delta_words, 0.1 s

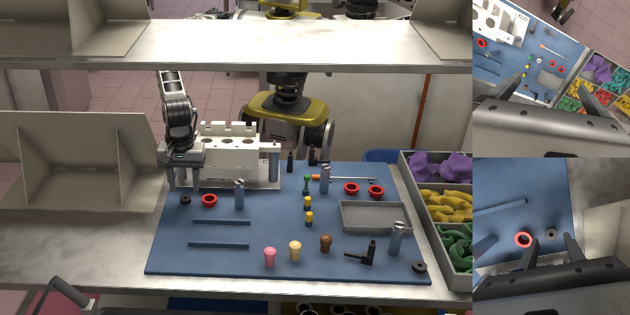R -141 694 944, 0 100 0, -100 0 7, 48. L 267 413 1019, 0 100 0, 99 0 17, 110. Base. Camera 1637, -1 54 84, 100 2 0

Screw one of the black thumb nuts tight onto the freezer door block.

R down 4 L right 0 B500500500
